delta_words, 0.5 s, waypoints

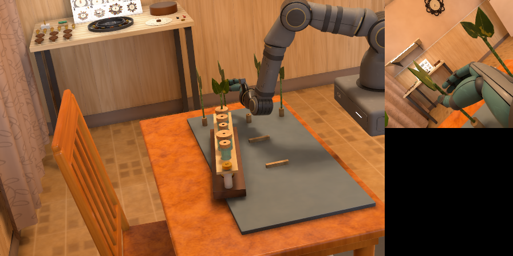R 35 709 1794, -86 3 51, 51 -1 86, 14, tips 12 26 104, 18 53 105, 4 53 105. Base. Camera 845, -5 43 90, 99 11 0

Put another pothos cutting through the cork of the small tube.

R left 2 down 1 away 1 close 6t500504500i500497500m500496500 B500500500
